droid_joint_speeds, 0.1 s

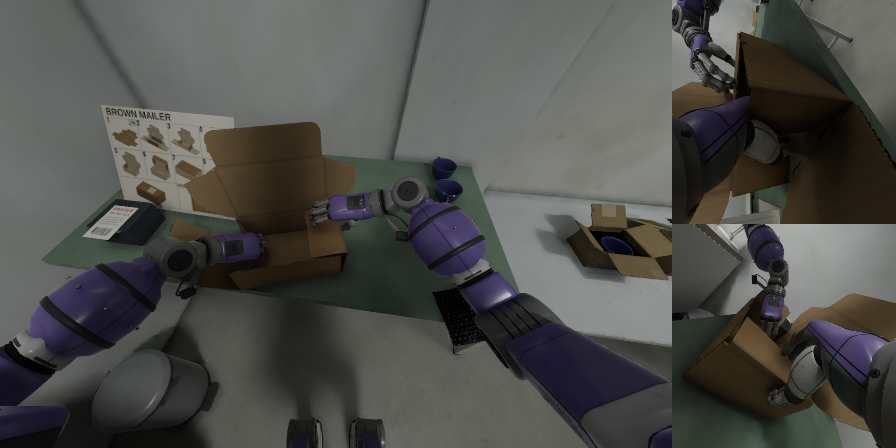R joints 50 18 -31 83 83 -65 -79, 505 18 911, 25 42 -87, -10 91 41, 63, tips 15 8 124, 21 85 125, 4 85 125, -13 86 122. L joints 26 52 -29 103 65 -34 -75, 481 232 839, 61 12 -78, -17 99 2, 0, tips 21 -43 122, 19 -55 125, 5 -50 123, -12 -47 120. Torso joints 485. Base. Head 0 51. Camera 133 0 1371, 63 0 -77, 0 -100 0

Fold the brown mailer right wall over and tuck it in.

[-0.04, 0.05, -0.20, 0.30, -0.54, 0.17, 0.26, 0.34, 0.000, 0.000, 0.000, 0.000, 0.000, 0.000, 0.000, 0.000, 0.000, 0.000, 0.000, 0.000, 0.00, 0.00, 0.00, 0.00, 0.00, 0.00, 0.00, 1.00, 0.000, 0.000, 0.000, 0.000, 0.000, 0.000, 0.000, 0.000, 0.000, 0.000, 0.000, 0.000, 0.000, 0.000, 0.000, 0.00, 0.00, 0.00]
